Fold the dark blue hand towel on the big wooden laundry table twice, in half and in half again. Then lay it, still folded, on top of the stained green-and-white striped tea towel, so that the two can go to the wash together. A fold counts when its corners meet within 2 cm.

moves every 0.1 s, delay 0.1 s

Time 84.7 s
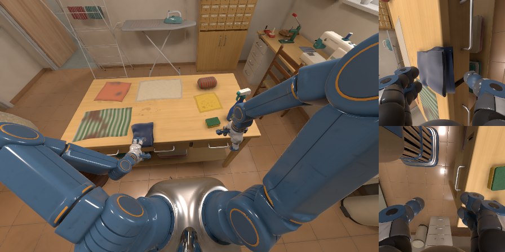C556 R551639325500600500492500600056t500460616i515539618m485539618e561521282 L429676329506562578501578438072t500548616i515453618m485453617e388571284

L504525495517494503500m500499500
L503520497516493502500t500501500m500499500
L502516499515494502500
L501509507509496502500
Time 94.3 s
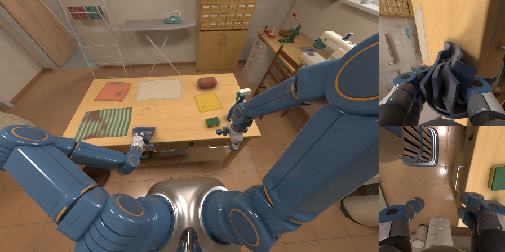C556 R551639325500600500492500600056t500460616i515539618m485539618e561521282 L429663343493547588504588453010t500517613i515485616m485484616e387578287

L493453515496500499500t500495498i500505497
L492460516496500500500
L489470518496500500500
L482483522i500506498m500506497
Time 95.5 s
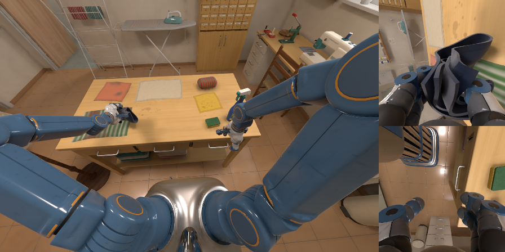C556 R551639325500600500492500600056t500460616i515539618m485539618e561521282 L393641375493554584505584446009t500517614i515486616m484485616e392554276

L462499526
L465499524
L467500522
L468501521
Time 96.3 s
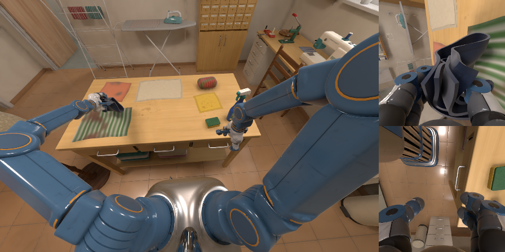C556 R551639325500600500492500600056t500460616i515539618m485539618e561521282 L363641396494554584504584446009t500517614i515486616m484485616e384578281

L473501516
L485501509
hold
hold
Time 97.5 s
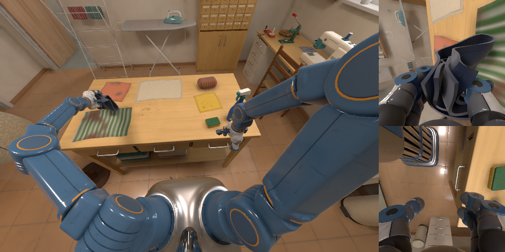C556 R551639325500600500492500600056t500460616i515539618m485539618e561521282 L353642402493554584504584446009t500517614i515486616m484485616e385591287

hold
hold
hold
hold
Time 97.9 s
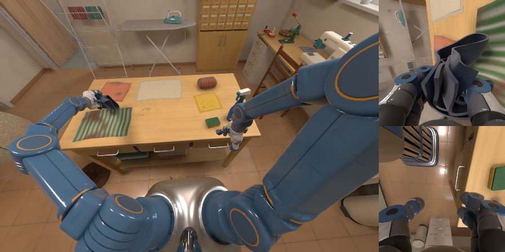C556 R551639325500600500492500600056t500460616i515539618m485539618e561521282 L353642402493554584504584446009t500517614i515486616m484485616e385591287

hold
hold
hold
hold
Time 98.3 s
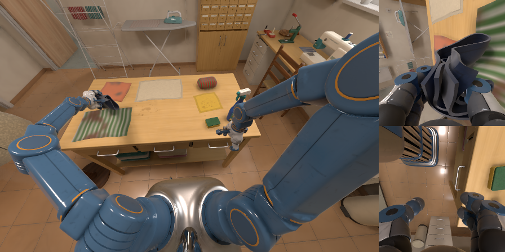C556 R551639325500600500492500600056t500460616i515539618m485539618e561521282 L353642402493554584504584446009t500517614i515486616m484485616e385591287

hold
hold
hold
hold
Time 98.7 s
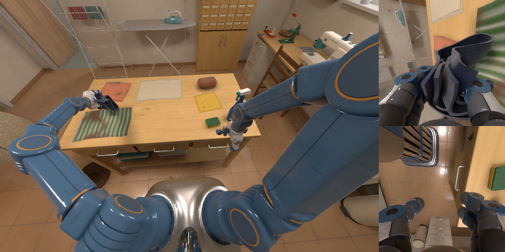C556 R551639325500600500492500600056t500460616i515539618m485539618e561521282 L353642402493554584504584446009t500517614i515486616m484485616e385591287

hold
hold
hold
hold
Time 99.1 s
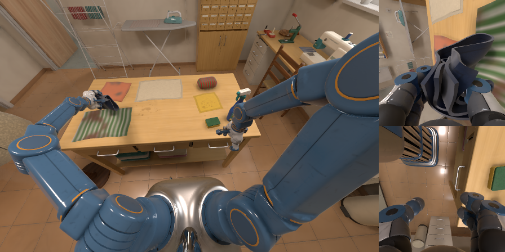C556 R551639325500600500492500600056t500460616i515539618m485539618e561521282 L353642402493554584504584446009t500517614i515486616m484485616e385591287

hold
hold
hold
hold
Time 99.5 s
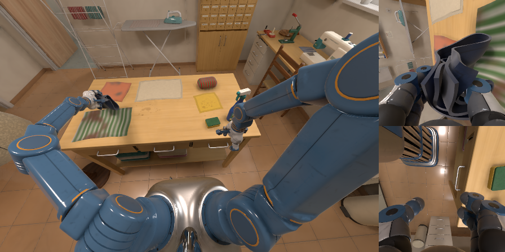C556 R551639325500600500492500600056t500460616i515539618m485539618e561521282 L353642402493554584504584446009t500517614i515486616m484485616e385591287

hold
hold
hold
hold
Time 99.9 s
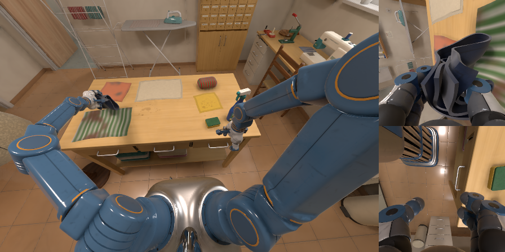C556 R551639325500600500492500600056t500460616i515539618m485539618e561521282 L353642402493554584504584446009t500517614i515486616m484485616e385591287

L499506509503496506500
L497513518506492511500
L499516517506492512500
L500516509505493511500
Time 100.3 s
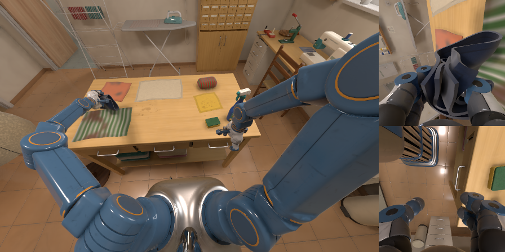C556 R551639325500600500492500600056t500460616i515539618m485539618e561521282 L353646406482548586499587451009t500517614i515486616m484485616e388592291

L501515501504495507500
L502514494501498504500
L503512485500500502500
L504510477500502500500
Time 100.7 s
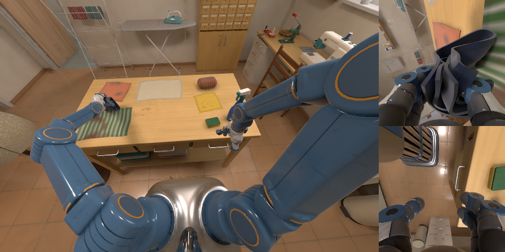C556 R551639325500600500492500600056t500460616i515539618m485539618e561521282 L354654405473542586493589454009t500517614i515486616m484485616e390592294

L505509471499502500500
L505507469499502500500
L505508470498502500500
L504510470497502499500
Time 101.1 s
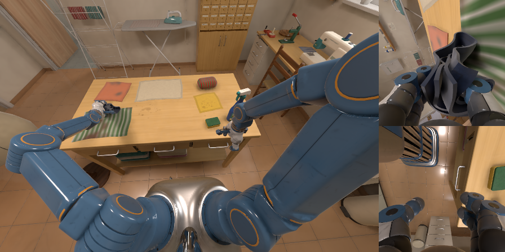C556 R551639325500600500492500600056t500460616i515539618m485539618e561521282 L355657393475544586492588453009t500517614i515486616m484485616e386588287

L504512471497501499500
L503514473497501499500
L503516477496501499500m501506497
L503517481496501500500
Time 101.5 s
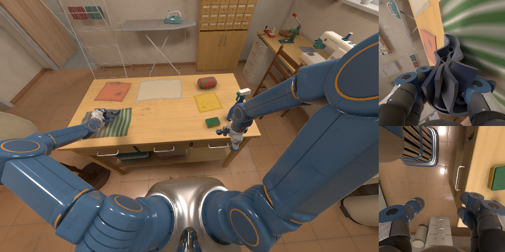C556 R551639325500600500492500600056t500460616i515539618m485539618e561521282 L357663381478548585493586449009t500517614i515486616m484485616e382585280

L502518484496501500500
L502517486497501499500
L501510491
L500503497499500500500
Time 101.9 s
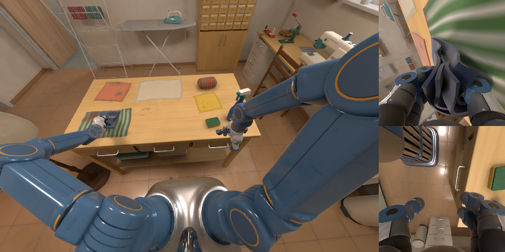C556 R551639325500600500492500600056t500460616i515539618m485539618e561521282 L358671374479553582493583445009t500517614i515486616m484485616e380586277

hold
hold
hold
hold
hold
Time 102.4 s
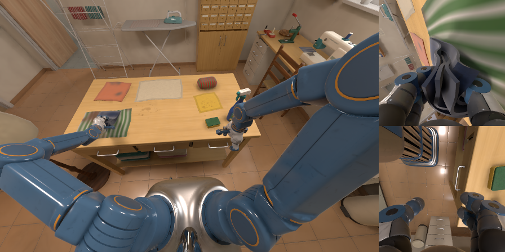C556 R551639325500600500492500600056t500460616i515539618m485539618e561521282 L358671374479553582493583445009t500517614i515486616m484485616e380586277

L500504499500501499500
L500509497500501498500
L500511496500500497500
L500510497501500498500
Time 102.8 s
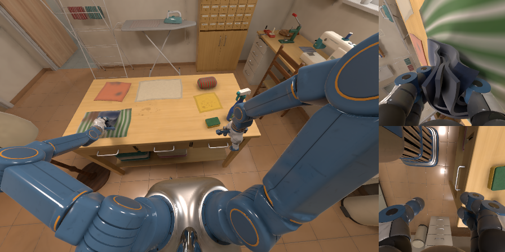C556 R551639325500600500492500600056t500460616i515539618m485539618e561521282 L358673374481554582494583445009t500517614i515486616m484485616e380589276

L501506498501501499500
hold
hold
hold
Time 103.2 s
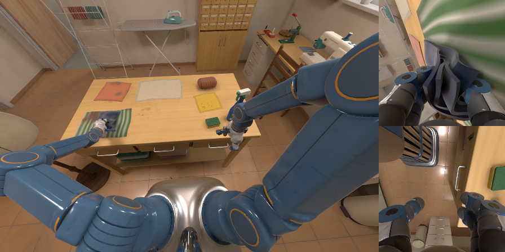C556 R551639325500600500492500600056t500460616i515539618m485539618e561521282 L358676373482553583495584445009t500517614i515486616m484485616e378592274

Lt500496498i501503498m500504498
L500499500t500504500i501495500m500495500
L500499500500500499500t500514502i500485502m500485502
L500498500t500517502i500482501m501482501
Lt500516501i500484501m501484501
Li500491500m500491500
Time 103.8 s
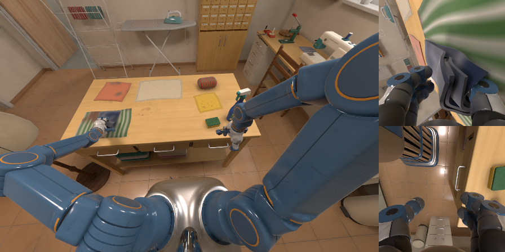C556 R551639325500600500492500600056t500460616i515539618m485539618e561521282 L358675373482553583496584445034t500530616i515473617m485473617e378592274

L501499500t500507500
L500500499
L500500499500500499500
hold
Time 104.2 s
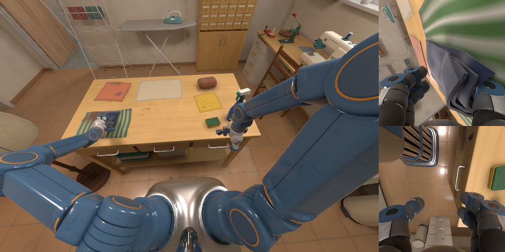C556 R551639325500600500492500600056t500460616i515539618m485539618e561521282 L358675373483553583496584445046t500536615i515467617m485467617e378592274

hold
L500500498t500505501i500498500m500498500
L500500496500500499500
L501500493500500498500i500498500
L502500487500500497500e495500487
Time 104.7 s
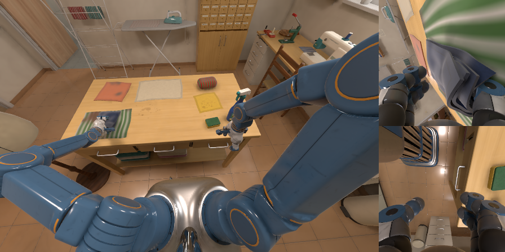C556 R551639325500600500492500600056t500460616i515539618m485539618e561521282 L358674372483553583497584445049t500538616i515465617m485465617e378592272

L502500482500500497500t500505500i500498500m500498500e494498482
L502500478500500497500e494496480
L503499477499500497500t500504500e495493481
L503499476498500497500e496491482
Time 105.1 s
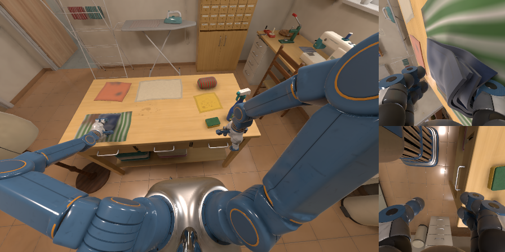C556 R551640325500600500492500600056t500460616i515539618m485539618e561521282 L359674366485554583500584445052t500539616i515464617m485464617e376591266

L503499476496500497500t500506500i500496500m500497500e497489483
L502494483492500497500t500507500m500496500
L501488491487501497500
L500482496485501497500t500503500
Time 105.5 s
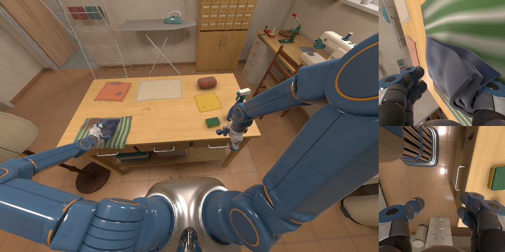C556 R551639325500600500492500600056t500460616i515539618m485539618e561521282 L360673357488560579504580439058t500543616i515462617m485462617e375584261

L500476498484501497500t500498500
L499469498483501497500
L499465498483501497500t500496500
L499461499483501497500
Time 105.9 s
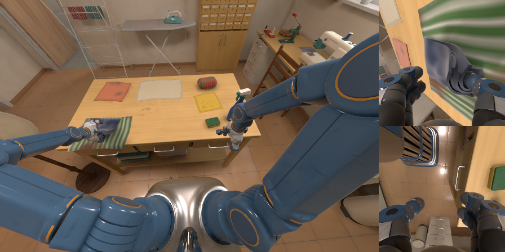C556 R551639325500600500492500600056t500460616i515539618m485539618e561521282 L360663355492578562506562422062t500545616i515460617m485460617e381567268

L500462500484501497500
L500476500490501498500
L499492499496501499500
L499499500
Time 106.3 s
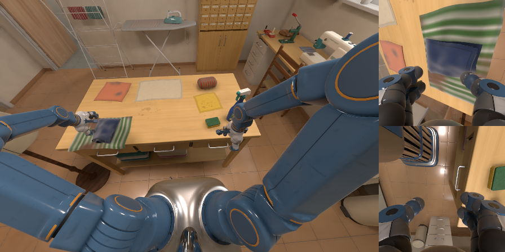C556 R551639325500600500492500600056t500460616i515539618m485539618e561521282 L360648355496590544507544411059t500542616i515460617m485460617e388557271

hold
hold
hold
L497506483506500501500
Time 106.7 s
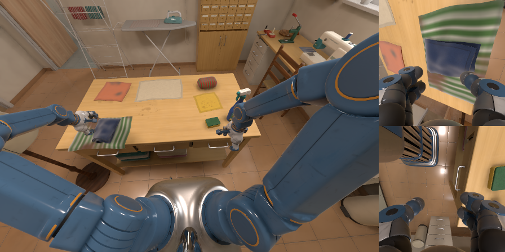C556 R551639325500600500492500600056t500460616i515539618m485539618e561521282 L360648355497590543507544410059t500542616i515460617m485460617e388557272

L495513467512500501500
L494515462514500501500
L494516465515500501500
L495517469515500500500
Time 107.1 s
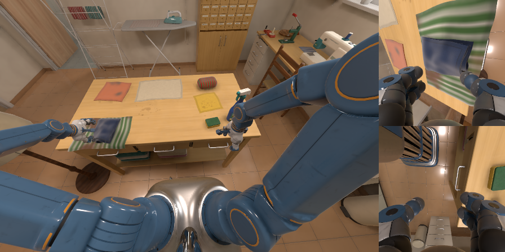C556 R551639325500600500492500600056t500460616i515539618m485539618e561521282 L358653344496583556506556417059t500542616i515460617m485460617e383558259

L494517472514500500500
L494518475514500501500
L496520478514500501500
L496522481515500501500
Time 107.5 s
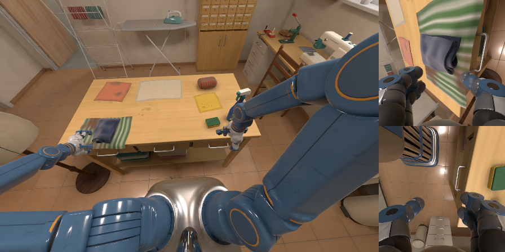C556 R551639325500600500492500600056t500460616i515539618m485539618e561521282 L356661332495569572505572431059t500542616i515460617m485460617e376574235

L496523483515500501500
L496524485514500501500
L496523487513500501500
L498514492508500501500
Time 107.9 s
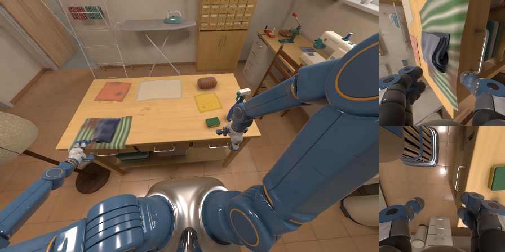C556 R551639325500600500492500600056t500460616i515539618m485539618e561521282 L354671324493552585504586449059t500542616i515460617m485460617e378605213

L500505498503500500500
L501501501
hold
L500498501499499500500t500497500i500503500m500503500
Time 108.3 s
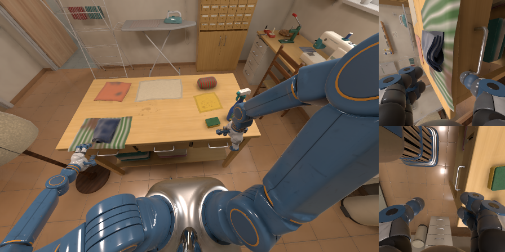C556 R551639325500600500492500600056t500460616i515539618m485539618e561521282 L353674322493545589503589455059t500542616i515460617m485460617e383617208

L501488507494497499500t500492500i500508500m500508500
L503478513489494498500t500488500i500512500m500512500
L502475518486492498500t500498500i500501500m500501500
L501478522485491498500t500499500i500501500m500501500
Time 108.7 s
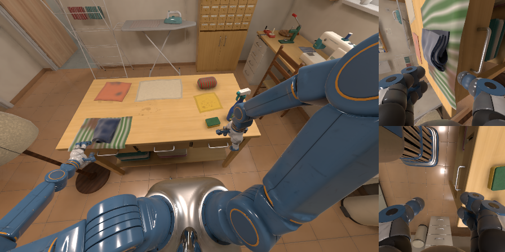C556 R551639325500600500492500600056t500460616i515539618m485539618e561521282 L354669325490553585507585448048t500536616i515465617m485465617e377600216

L499485528486490497500t500496500i500504500m500504500e505427579
L497492534487490497500t500496499i500503499m500503499e514448582
L497497540489490497500t500499500i500501500m500501500e520465581
L498499544490489497500t500497500i500504500m500504500e526477579
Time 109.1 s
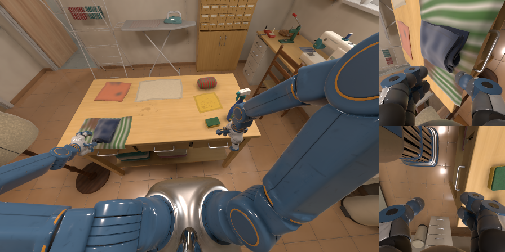C556 R551639325500600500492500600056t500460616i515539618m485539618e561521282 L354663337482569570519572433041t500532616i515469617m485468617e377569249

L498500546489489497500t500496499i500503499m500503499
L498501546489489496500t500498500i500501500m500502500
L499502544491492497500t500498500i500501500m500501500
L500506538493496498500t500495498i500504499m500504499
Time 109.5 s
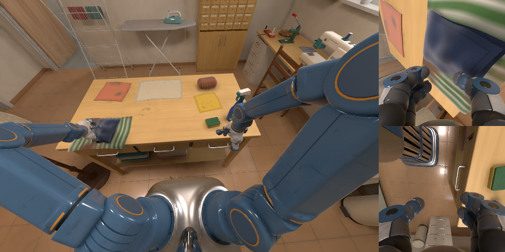C556 R551640325500600500492500600056t500460616i515539618m485539618e561521282 L352663357475580555535560428036t500529615i515471617m485471617e390562281

L500512530495499499500t500499500i500500501m500501500
L500516525497500499500t500496499i500503499m500503499
L500516519498500499500t500502501i500500501m500500501
L500515511
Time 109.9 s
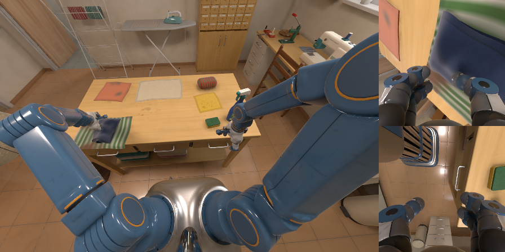C556 R551639325500600500492500600056t500460616i515539618m485539618e561521282 L352667372476584548539554425032t500527615i515472617m485473617e399570298

L500514505499500500500
L500514501
L500511500
L500507500
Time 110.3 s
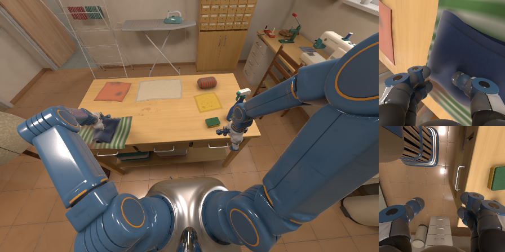C556 R551639325500600500492500600056t500460616i515539618m485539618e561521282 L351673375476585547539552424033t500528616i515472618m485472618e400577302

L500504499
L500501497t500501501
L501500492t500502501
L501501487
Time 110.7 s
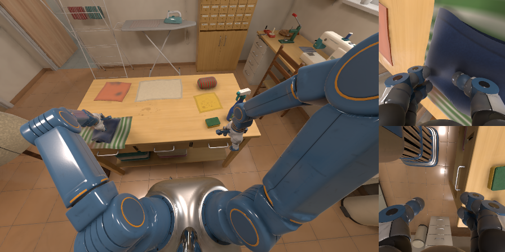C556 R551640325500600500492500600056t500460616i515539618m485539618e561521282 L351675375476585547539552424033t500528615i515472618m485472618e399578302

L502501483
L502500479
L502500476t500503501
L502500476
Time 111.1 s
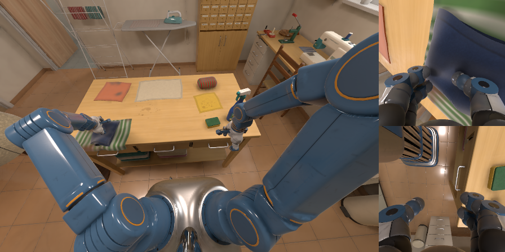C556 R551640325500600500492500600056t500460616i515539618m485539618e561521282 L352675368476585547539553424033t500528616i515472618m485472618e397574297

L502501477
L502501479t500503501
L502500482t500504501
L501501486
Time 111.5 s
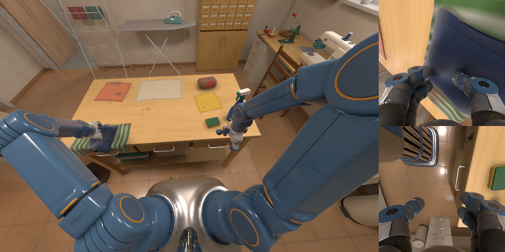C556 R551640325500600500492500600056t500460616i515539618m485539618e561521282 L353675357476585547539553424033t500528616i515472618m485472618e393568290

L500501492
hold
hold
hold
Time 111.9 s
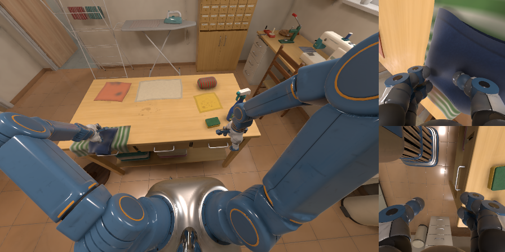C556 R551640325500600500492500600056t500460616i515539618m485539618e561521282 L354675354476585547539553424034t500529616i515472618m485472618e392568288

hold
hold
hold
hold
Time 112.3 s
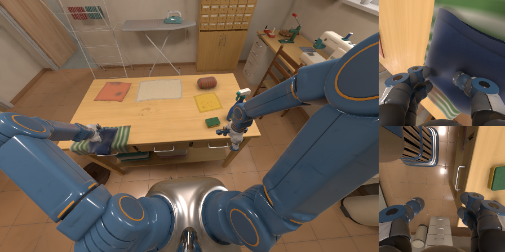C556 R551640325500600500492500600056t500460616i515539618m485539618e561521282 L354675354476585547539553424034t500529616i515472618m485472618e392568288

hold
Lt500503500
hold
hold
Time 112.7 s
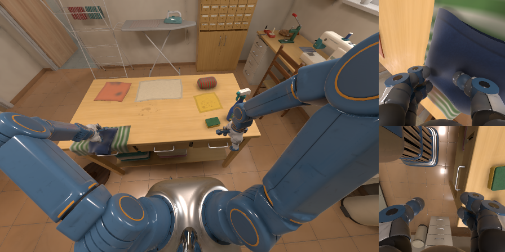C556 R551640325500600500492500600056t500460616i515539618m485539618e561521282 L354675354476585547539553424034t500529616i515472618m485472618e392568288

hold
Lt500503501
hold
hold
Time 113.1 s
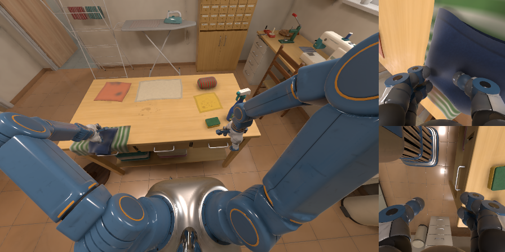C556 R551640325500600500492500600056t500460616i515539618m485539618e561521282 L354675354476585547539553424034t500529615i515472618m485472618e392568288

hold
hold
L500491499
L500482499
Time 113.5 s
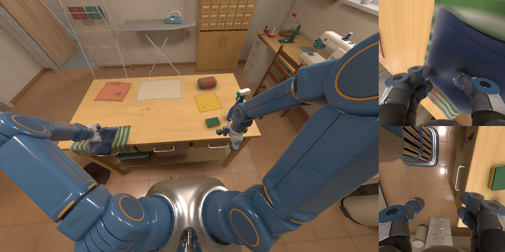C556 R551640325500600500492500600056t500460616i515539618m485539618e561521282 L354675354476585547539553424034t500529616i515472618m485472618e392568288

L500479500t500502501
L500481499t500502500i500497500m500497500
L500485492503503501500t500503500i500495500m500495500
L500488483506505502500
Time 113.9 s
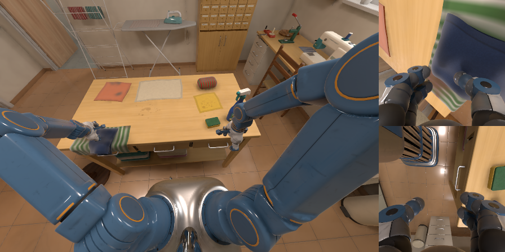C556 R551640325500600500492500600056t500460616i515539618m485539618e561521282 L354666353476585547538553424038t500532616i515471618m485471618e392560284

L501490470508507503500
L502491460509508503500
L503491455510508503500
L503493453510508503500t500501500i500498500m500498500
